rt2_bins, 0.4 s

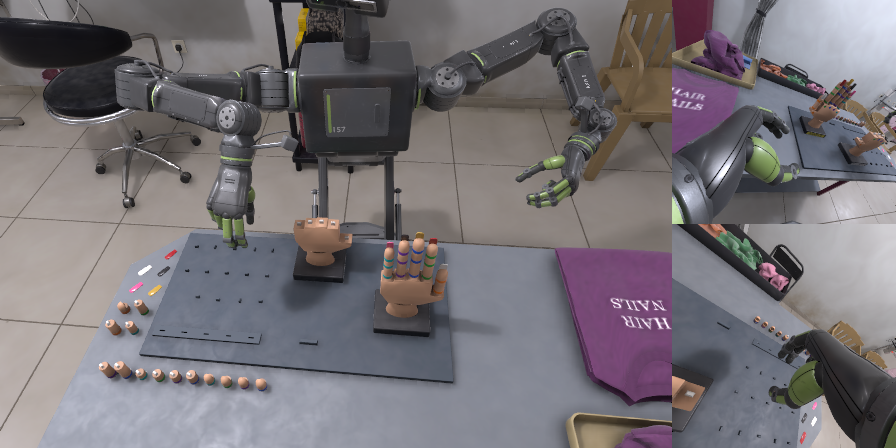R 459 -233 207, 2 -3 -100, 98 -18 2, 47, tips 15 16 124, 24 78 126, 6 77 125, -10 40 66, -21 39 59. L 319 381 179, 10 -89 -45, -99 -11 -1, 50, tips 15 -14 124, 24 -79 125, 6 -80 126, -10 -40 66, -22 -39 60. Base. Camera 1028 -11 871, -66 -4 -75, -2 100 -4

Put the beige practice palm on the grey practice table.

0 102 200 132 129 130 146 131 128 128 128 128 128 128 128 128 128 128 128 128 128 128 128 128 128 128 128 128 128 121 128 128 128 128 128 128 128 128 128 128 128 128 128 128 128 128 128 128
